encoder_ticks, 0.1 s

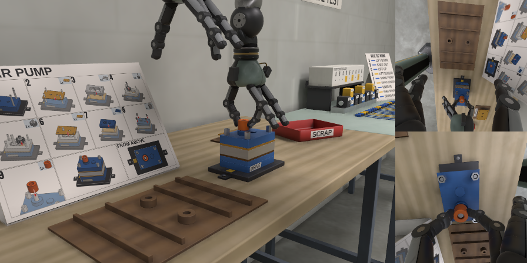R joints 98 -1 -128 96 -51 4 6, 447 21 126, 0 0 -100, -100 1 0, 18, tips 0 -20 144, 23 96 135, 0 16 145, -23 96 135. L joints 112 54 -113 127 -78 7 -19, 426 254 292, 0 0 -100, 100 0 0, 126, tips 0 76 145, 23 -103 129, 0 -74 147, -23 -103 129. Torso joints 925. Base. Camera -32 738 287, 65 -73 -21, -75 -66 -1
3164,2036,594,3142,1463,2095,2120,18,0,-20,144,23,96,135,0,16,145,-23,96,135,3324,2657,764,3492,1156,2131,1835,126,0,76,145,23,-103,129,0,-74,147,-23,-103,129,925,0,0,2048

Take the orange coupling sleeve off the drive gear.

3176,2042,603,3156,1456,2100,2126,3,0,-15,143,23,89,140,0,9,143,-23,89,140,3324,2657,764,3492,1156,2131,1835,126,0,76,145,23,-103,129,0,-74,147,-23,-102,129,925,0,0,2048
